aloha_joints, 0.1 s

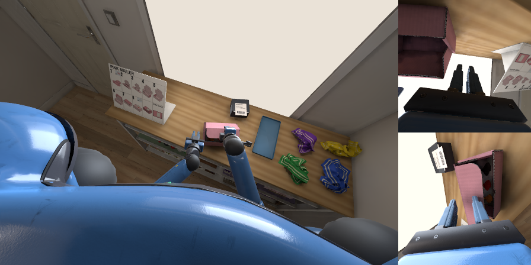R joints -30 -8 117 -15 -67 -70, 492 -39 175, 69 13 -71, -70 -13 -70, 37. L joints -34 -21 111 -52 -49 57, 457 125 134, 87 14 -47, -10 99 10, 14. Torso joints 807. Camera 92 16 874, 45 11 -88, 24 -97 0
[-0.591, -0.372, 1.932, -0.913, -0.864, 0.998, 0.15, -0.521, -0.144, 2.043, -0.255, -1.161, -1.219, 0.39, 0.807]

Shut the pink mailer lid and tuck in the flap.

[-0.515, -0.360, 1.983, -0.721, -0.879, 0.717, 0.15, -0.520, -0.144, 2.043, -0.255, -1.161, -1.220, 0.39, 0.807]
